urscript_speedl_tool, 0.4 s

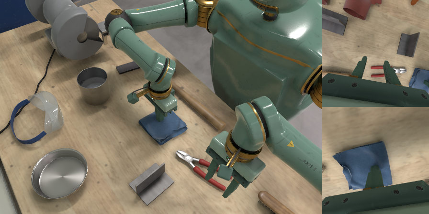R -4 732 554, 0 100 -1, -61 1 80, 0. L 133 617 274, -21 96 -16, -65 -2 76, 45. Camera 747, 0 78 63, 100 0 0

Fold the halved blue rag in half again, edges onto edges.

speedl(in_tool([-0.003, 0.013, 0.001, 0.00, 0.00, 0.00]), a=5) # right
rq_move(255) # right
speedl(in_tool([0.000, 0.000, 0.000, 0.00, 0.00, 0.00]), a=5) # left
rq_move(152) # left
